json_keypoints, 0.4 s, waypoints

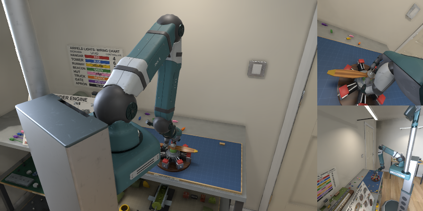R 436 103 104, 3 23 -97, 100 -10 1, 20, tips 16 23 106, 17 72 107, 6 44 74. Base. Camera -278 -458 794, 66 59 -47, 66 -75 -1
{"arm": {"points": [432.4, 75.4, 221.1, 415.9, 105.4, 104.3, 455.9, 101.4, 104.6], "thumb": [16.2, 22.6, 105.9], "index": [16.7, 71.7, 107.3], "middle": [6.1, 43.8, 73.8]}, "base": [0.0, 0.0, 0.000]}

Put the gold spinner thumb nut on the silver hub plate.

{"arm": {"points": [348.4, 188.3, 222.1, 322.9, 201.3, 103.8, 360.7, 214.7, 104.0], "thumb": [16.1, 23.0, 106.0], "index": [16.6, 71.3, 107.3], "middle": [6.1, 43.8, 74.0]}}
